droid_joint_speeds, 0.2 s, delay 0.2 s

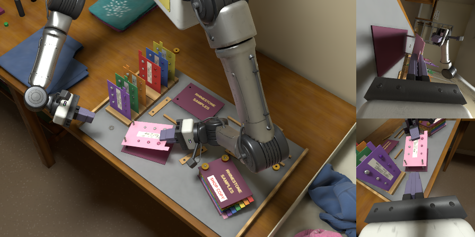R joints 29 15 -64 62 103 -86 66, 322 -8 949, -72 59 -37, 63 77 0, 0. L joints 2 43 -98 92 -100 -59 35, 144 151 904, 78 -56 -27, 18 -21 96, 1. Torso joints 625. Base. Camera 547 898 2185, -30 -50 -81, -86 52 0

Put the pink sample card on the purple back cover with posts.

[0.00, 0.00, 0.00, 0.00, 0.00, 0.00, 0.00, 1.00, 0.00, -0.02, 0.04, 0.01, 0.15, 0.09, -0.14, 1.00, 0.000, 0.000, 0.000, 0.00]
